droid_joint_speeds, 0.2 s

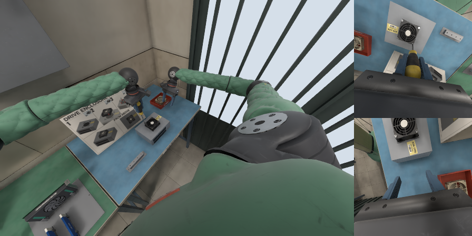R joints 38 64 -46 104 93 -82 -76, 679 -401 164, -11 41 -91, 96 28 1, 66. L joints 80 12 -89 101 80 -90 -67, 654 -183 254, 0 0 -100, -41 91 0, 29. Torso joints 874. Base. Head -38 50. Camera 124 -54 768, 50 -39 -77, -62 -79 0

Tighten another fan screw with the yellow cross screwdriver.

[0.00, 0.00, 0.00, 0.00, 0.00, 0.00, 0.00, 0.40, 0.01, -0.01, -0.01, 0.00, 0.01, 0.00, -0.23, 1.00, 0.000, 0.000, 0.000, 0.00, 0.00, 0.00]
